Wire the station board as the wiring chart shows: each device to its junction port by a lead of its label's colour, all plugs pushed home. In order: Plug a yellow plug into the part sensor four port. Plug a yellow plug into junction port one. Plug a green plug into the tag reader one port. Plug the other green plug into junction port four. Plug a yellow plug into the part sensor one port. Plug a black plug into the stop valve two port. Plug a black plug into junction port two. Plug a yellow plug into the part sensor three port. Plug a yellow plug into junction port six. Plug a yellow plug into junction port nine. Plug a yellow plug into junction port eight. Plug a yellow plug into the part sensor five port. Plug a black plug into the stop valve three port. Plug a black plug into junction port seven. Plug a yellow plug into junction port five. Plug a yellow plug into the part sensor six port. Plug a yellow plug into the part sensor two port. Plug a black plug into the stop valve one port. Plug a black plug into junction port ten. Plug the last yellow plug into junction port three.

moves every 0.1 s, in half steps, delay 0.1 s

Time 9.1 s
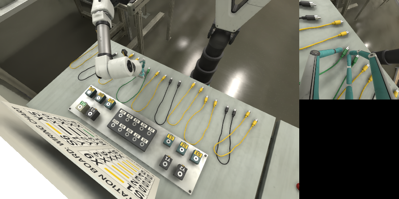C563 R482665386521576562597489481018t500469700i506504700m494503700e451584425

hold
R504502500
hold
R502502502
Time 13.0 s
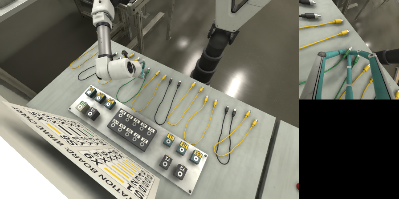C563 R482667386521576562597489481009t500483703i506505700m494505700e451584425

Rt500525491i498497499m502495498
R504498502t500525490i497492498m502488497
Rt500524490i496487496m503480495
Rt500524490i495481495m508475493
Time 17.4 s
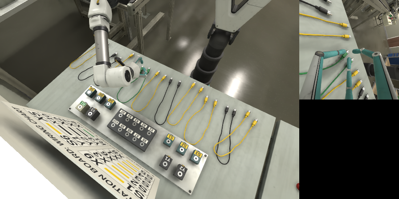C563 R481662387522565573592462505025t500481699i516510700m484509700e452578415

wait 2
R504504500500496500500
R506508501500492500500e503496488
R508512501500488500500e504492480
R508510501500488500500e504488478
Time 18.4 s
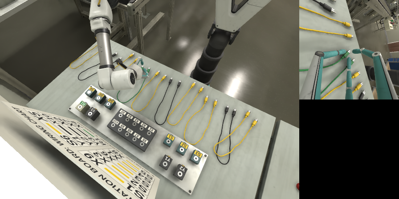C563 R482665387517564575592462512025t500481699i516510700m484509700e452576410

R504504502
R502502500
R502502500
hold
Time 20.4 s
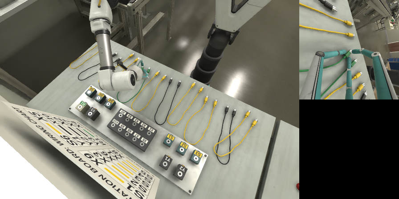C563 R482667387517565574592462512020t500483699i514508700m486508699e453576409

R502498500t500505500i495497500m504497500
Rt500499500i495497500m500499500
Rt500499500i495497500
Ri495497499
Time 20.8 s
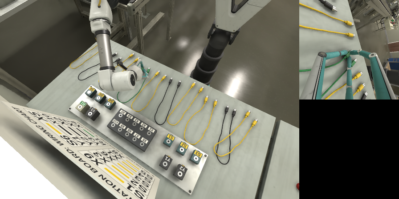C563 R482667387517565574592462512011t500487700i507504700m488508700e453576409

Rt500506498i494497497m507495497
Rt500509497i491495495m511493496
hold
Rt500508498i491495496m511493496
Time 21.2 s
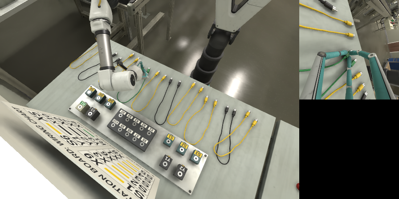C563 R482667387517564574592462512008t500488699i505503699m489507699e453576409

Rt500509497i490494496m512492495
Rt500510497i489494496m513491495
Ri489493496m510489496
hold
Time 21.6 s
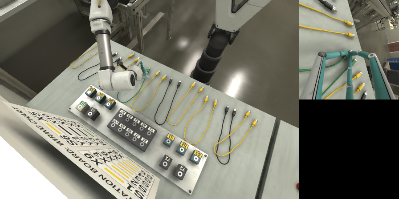C563 R482667387517564575592462512004t500489699i504503698m493508699e453576409

Rt500510497i488493495m512490495
Rt500511496i487492494m513489493
R502502502t500512495i486491493m514488492
Rt500512495i485491493m516487492
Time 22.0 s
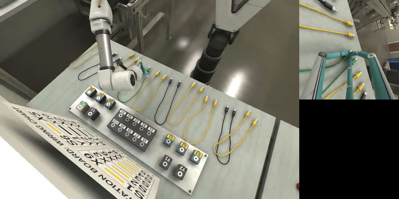C563 R482667387517564575592462512003t500491698i503502698m493508699e453576409

Rt500512495i484490492m517486491
Rt500508498i489493495m510488495
R502498500t500505499i492495497m505491497
Rt500502500i496498499m501493499
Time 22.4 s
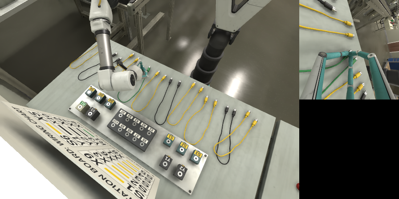C563 R482666387517564575592462512000t500492697i502501697m498508697e453576409

hold
Rt500504499i494498498
Rm503492498
R502498500t500506498i493497497m504492497
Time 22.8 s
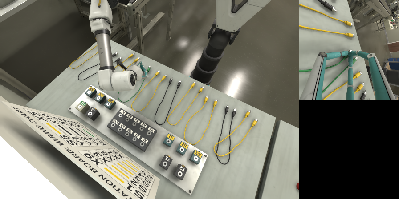C563 R482666387517564574592462512000t500491698i502500698m497508698e453576409

Rt500504499i494498498m503493498
hold
Rt500505499i493497498m504492498
Rt500507498i492496497m505491497
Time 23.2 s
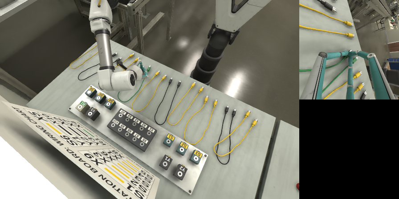C563 R482666387517564574592462512000t500491698i502500698m497508698e453576409

hold
Rt500505498i494497497m504492498
Ri494497498
Ri494498498m503493498
Rt500502499i499500499m500495499
Rt500496501i506505501m494498501
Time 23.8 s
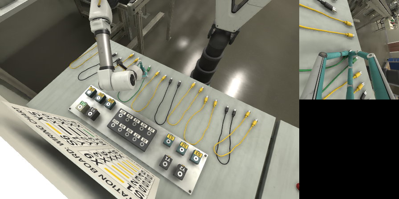C563 R482666387517564574592462512000t500491698i502500698m497508698e453576409

Rt500493501i511507501m490500501
Rm490500501
Rt500496501m492501501
Rt500499500m498500500
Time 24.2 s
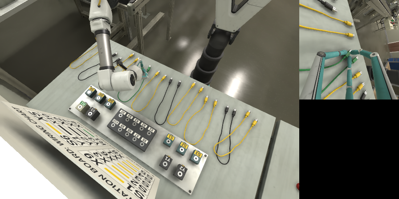C563 R482666386517565574592462512016t500485699i512507699m488507699e453576409

R504500502i501501500
R504504504m501500500
R502506504
R502506502
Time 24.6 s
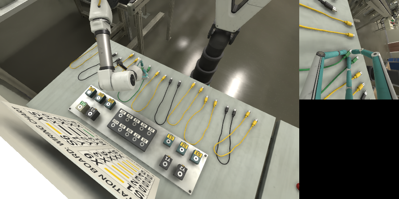C563 R482667387517565574592462512019t500484699i514508699m486508699e453576409

hold
R504504500
hold
Rt500498501
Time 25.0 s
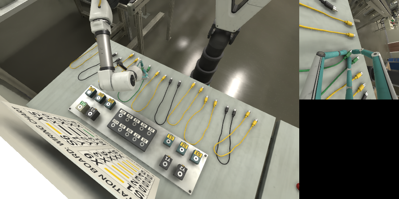C563 R482667387517564575592462512018t500486699i514508699m487508699e453576409

hold
Rt500497502m499499501
hold
Rt500496502
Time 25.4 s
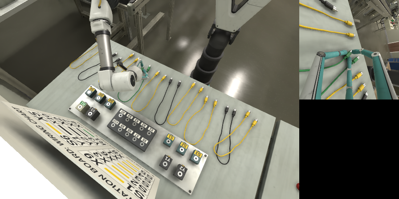C563 R482667387517564575592462512018t500486699i514508699m487509700e453576409

Rm499498500
Rt500498501m500498500
R506504501500500504500t500503500i496498500m504496499
R508504501501500512500t500504500m504497500
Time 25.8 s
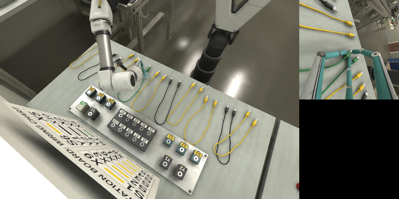C563 R482667387517564575592462512017t500486699i514508699m487508700e453576409

R508502501503500514500t500499500i496498500m500499500
Rt500505498i495497498m506494497
Rt500514495i485491493m517488492
Rt500522491i476486488m526483487
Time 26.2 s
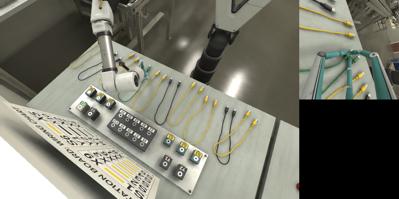C563 R482668387513564575594468512011t500488699i509505699m490508699e453576407

Rt500522491i476486488m527482486
Rm526481487
R502504500t500517494i481489491m517481490
Rt500509497i486495495m506487495
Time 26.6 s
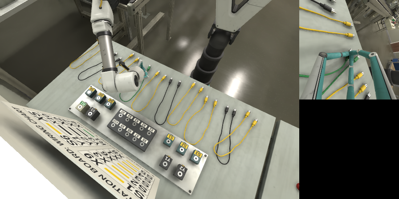C563 R482667387513564576594468511000t500495696i506500696m503507695e453576407

Rt500504500i493499499m499491499
Rt500496502i501504502m493495503
Rt500501500i496501500m498492501
hold
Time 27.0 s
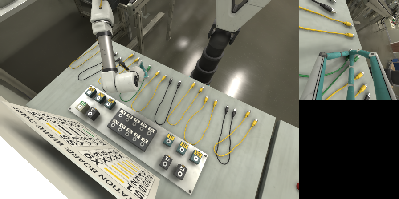C563 R482667387513564576594468511003t500492698i507500697m503508696e453576407

Rt500504499i493501499
Rt500503499i495501499m499495500
R502500504t500501500i499500500m499498500
R504494504t500499500i501500500m499500500
R504482504t500498500i501501500m498500500
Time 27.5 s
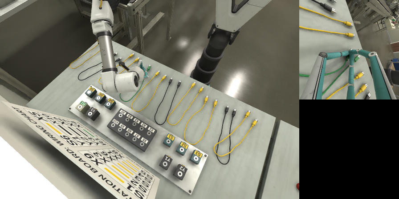C563 R482667386513564575594468511004t500492698i508499697m504508696e453576407

R504470502t500498500i502502500m498501500
R502454500t500494501i505506501m488502502
R502450500499494494500t500494501i505507502m486501503
R502460500493470465500t500495501i504506502m488500503
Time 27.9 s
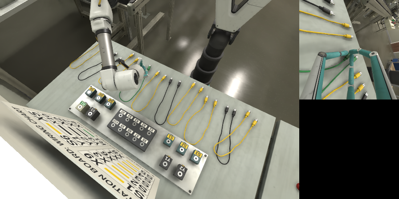C563 R482664387513565575594468512008t500489698i511502698m499509697e453574408

R504478502489442435500m493499501e498482498
R504492500485424412500i501502500e501486494
R502496500484418404500t500499500e501492494
R502498500484416402500
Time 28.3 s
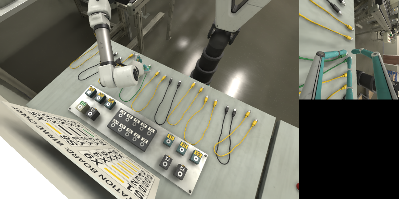C563 R482659387512565575574444536020t500484699i514508700m486509699e452571409

R502498502484416402500
R502498502484416402500
R504498500484416402500e500502502
R504500502484416402500e500490496
